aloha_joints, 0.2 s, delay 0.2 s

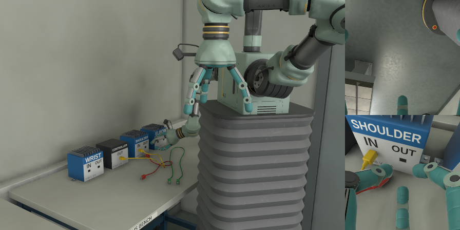R joints 0 82 -77 108 110 80 63, 301 -582 74, 79 -42 -44, -60 -69 -42, 32, tips 0 -24 147, 21 12 146, -20 12 146. L joints 8 121 9 119 -90 109 -95, 299 412 484, 0 0 -100, 0 -100 0, 142, tips 0 82 147, 71 -41 147, -71 -41 147. Torso joints 488. Base. Camera 537 1131 627, -19 -96 -22, -98 19 1
[0.141, 2.106, 0.162, 2.082, -1.568, 1.901, -1.666, 1.00, 0.000, 0.082, 0.147, 0.071, -0.041, 0.147, -0.071, -0.041, 0.147, 0.005, 1.436, -1.337, 1.881, 1.917, 1.389, 1.108, 0.22, 0.000, -0.024, 0.147, 0.021, 0.012, 0.146, -0.020, 0.012, 0.146, 0.488, 0.000, 0.000, 0.000]

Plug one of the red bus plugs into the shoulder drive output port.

[0.141, 2.106, 0.162, 2.082, -1.568, 1.901, -1.666, 1.00, 0.000, 0.082, 0.147, 0.071, -0.041, 0.147, -0.071, -0.041, 0.147, 0.107, 1.398, -1.307, 1.994, 2.273, 1.481, 0.307, 0.22, 0.000, -0.024, 0.147, 0.021, 0.012, 0.146, -0.020, 0.012, 0.146, 0.488, 0.000, 0.000, 0.000]
